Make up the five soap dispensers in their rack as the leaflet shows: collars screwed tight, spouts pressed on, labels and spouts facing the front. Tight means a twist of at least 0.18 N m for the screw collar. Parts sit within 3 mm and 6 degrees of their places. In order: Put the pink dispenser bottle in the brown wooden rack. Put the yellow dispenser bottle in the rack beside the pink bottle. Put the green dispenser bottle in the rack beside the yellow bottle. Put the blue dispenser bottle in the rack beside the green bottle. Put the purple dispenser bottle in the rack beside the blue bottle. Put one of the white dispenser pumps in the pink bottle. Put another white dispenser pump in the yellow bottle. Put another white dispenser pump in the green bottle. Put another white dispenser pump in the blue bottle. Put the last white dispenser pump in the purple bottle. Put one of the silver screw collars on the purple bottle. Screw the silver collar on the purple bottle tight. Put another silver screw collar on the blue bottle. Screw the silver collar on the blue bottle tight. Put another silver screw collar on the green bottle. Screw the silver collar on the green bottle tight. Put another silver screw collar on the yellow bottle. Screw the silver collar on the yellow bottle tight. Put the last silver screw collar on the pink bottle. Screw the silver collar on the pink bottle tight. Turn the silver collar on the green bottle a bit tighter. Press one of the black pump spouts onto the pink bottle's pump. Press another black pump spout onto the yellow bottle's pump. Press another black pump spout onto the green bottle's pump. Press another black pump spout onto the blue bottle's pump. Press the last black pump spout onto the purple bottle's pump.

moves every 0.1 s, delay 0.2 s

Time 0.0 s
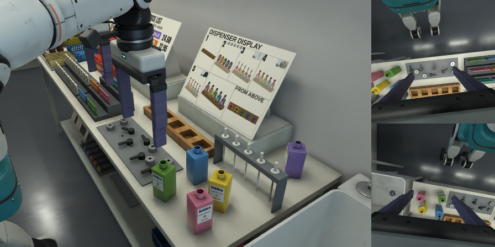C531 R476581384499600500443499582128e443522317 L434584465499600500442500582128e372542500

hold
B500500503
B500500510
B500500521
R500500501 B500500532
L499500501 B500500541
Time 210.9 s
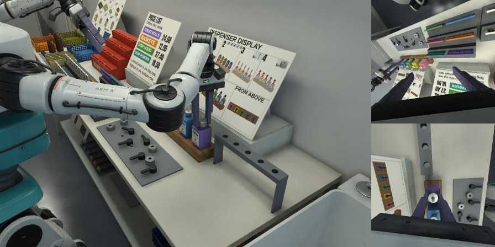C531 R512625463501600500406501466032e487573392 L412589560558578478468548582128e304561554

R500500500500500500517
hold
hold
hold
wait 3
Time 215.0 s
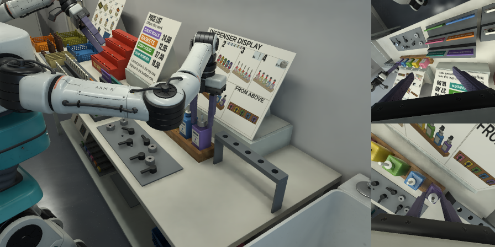C531 R512625462499600501593501462049e487572392 L412589560558578478468548582128e304561554

R500500500500471500500
R500500500500470500500
R500500500500470500500
R500500500500477500500
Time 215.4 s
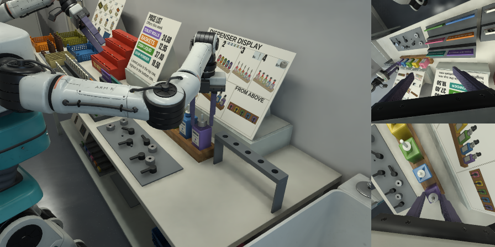C531 R512624462499600501600501508049e487572393 L412589560558578478468548582128e304561554

hold
R500500501500498500500
hold
R500500500
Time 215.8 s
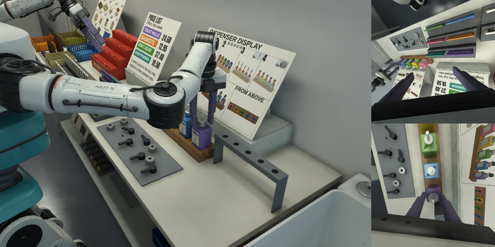C531 R512624462498600501594501534049e487571393 L412589560558578478468548582128e304561554

hold
hold
hold
R500500500500500500494
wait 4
R500500500500500500494
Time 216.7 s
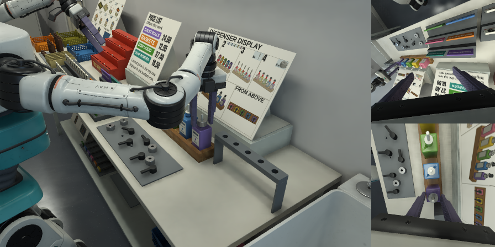C531 R512624462498600501594501534042e487571393 L412589560558578478468548582128e304561554

hold
R500500500500500500494
hold
R500500500500500500494
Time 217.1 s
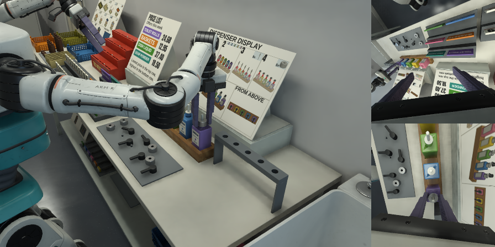C531 R512624462498600501594501534032e487571393 L412589560558578478468548582128e304561554

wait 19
R500500500500509500500
R500500500500525500500
R500500500500535500500
R500500500500538500500
